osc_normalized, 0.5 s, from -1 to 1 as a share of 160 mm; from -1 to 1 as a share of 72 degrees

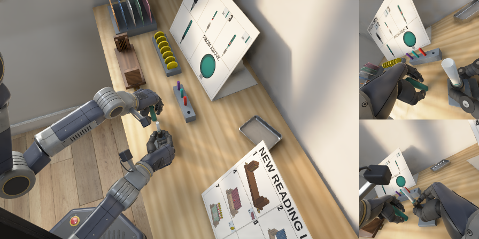R 404 270 848, -7 94 -34, 100 7 0, 3, tips 16 34 124, 16 58 125, 6 45 62, -10 43 56, -22 42 51. L 379 370 816, 3 6 -100, -69 -72 -6, 21, tips 15 -28 124, 24 -63 125, 6 -65 125, -10 -43 56, -22 -41 51. Base. Camera 484 -205 1666, -1 54 -84, 100 -7 -6

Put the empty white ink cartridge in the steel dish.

[0.000, 0.000, 0.000, 0.000, 0.000, 0.000, 1.00, 0.000, 0.000, 0.000, 0.000, 0.000, 0.000, 0.000, 0.000, 0.000, 0.000, 0.000, 0.000, 0.000, 0.000, 0.000, -0.003, 0.005, 0.050, 0.000, 0.000, 0.000, 0.20, -0.001, 0.018, 0.000, 0.000, -0.029, 0.000, 0.000, -0.021, 0.000, 0.001, 0.011, 0.034, 0.000, 0.014, 0.045, 0.000, 0.000, 0.000]
